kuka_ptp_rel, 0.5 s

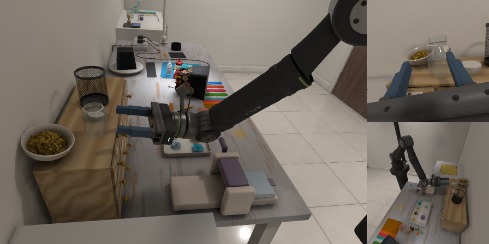R joints -60 56 84 140 70 19, 274 706 253, -13 97 21, 99 11 11, 63. Camera -201 647 579, 81 -15 -57, -13 -99 8

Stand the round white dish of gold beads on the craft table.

PTP_REL {A1 -2.65, A2 -8.72, A3 3.01, A4 -12.12, A5 -18.92, A6 -1.50}
GRIP(47.2)
